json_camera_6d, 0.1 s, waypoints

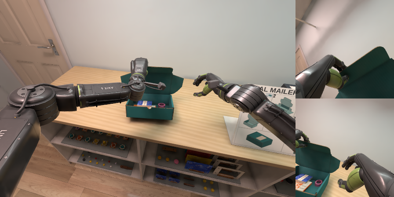R 220 -44 585, -39 28 88, 20 -90 38, 38, tips 15 21 124, 23 73 125, 7 74 125, -10 40 66, -21 39 60. L -17 -157 676, 5 -12 99, -3 99 12, 0, tips 15 -39 122, 24 -51 124, 5 -52 125, -10 -43 56, -22 -42 51. Base. Head 0 41. Camera 1449, 0 -75 -66
{"right": {"position": [0.220, -0.044, 0.585], "rotation": [-0.897, -0.327, -0.298, 0.203, -0.903, 0.379], "gripper": 0.038, "thumb": [0.015, 0.021, 0.124], "index": [0.023, 0.073, 0.125], "middle": [0.007, 0.074, 0.125], "ring": [-0.010, 0.040, 0.066], "little": [-0.021, 0.039, 0.060]}, "left": {"position": [-0.017, -0.157, 0.676], "rotation": [0.998, 0.041, -0.050, -0.034, 0.992, 0.121], "gripper": 0.000, "thumb": [0.015, -0.039, 0.122], "index": [0.024, -0.051, 0.124], "middle": [0.005, -0.052, 0.125], "ring": [-0.010, -0.043, 0.056], "little": [-0.022, -0.042, 0.051]}, "base": [0.000, 0.000, 0.000], "head": [-0.001, 0.720]}

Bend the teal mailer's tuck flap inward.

{"right": {"position": [0.219, -0.044, 0.585], "rotation": [-0.899, -0.325, -0.293, 0.203, -0.904, 0.377], "gripper": 0.038, "thumb": [0.015, 0.020, 0.124], "index": [0.023, 0.073, 0.125], "middle": [0.007, 0.073, 0.125], "ring": [-0.010, 0.040, 0.065], "little": [-0.021, 0.039, 0.059]}, "left": {"position": [-0.017, -0.160, 0.676], "rotation": [0.998, 0.041, -0.049, -0.040, 0.999, 0.011], "gripper": 0.000, "thumb": [0.016, -0.061, 0.112], "index": [0.020, -0.039, 0.119], "middle": [0.005, -0.035, 0.115], "ring": [-0.010, -0.041, 0.057], "little": [-0.021, -0.041, 0.051]}, "base": [0.000, 0.000, 0.000], "head": [0.002, 0.720]}
